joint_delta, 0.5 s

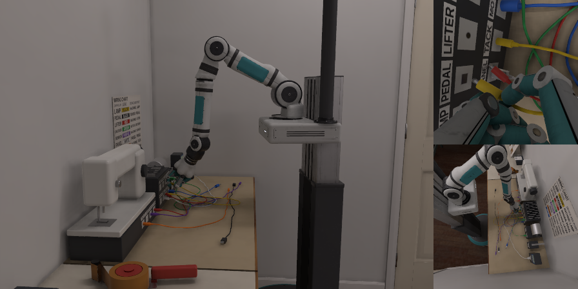R joints -2 52 124 38 -30 -163, 553 -63 99, 47 -29 -83, -46 73 -51, 23, tips 0 25 113, 7 -3 131, -16 -20 79, -6 6 131, -25 -9 146. Torso joints 814. Base. Camera 384 1657 561, -1 -99 -15, -100 1 0

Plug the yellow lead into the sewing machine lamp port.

R356515460578540507485t500503494i494503495m503503514r505496495l497501501 B500500500
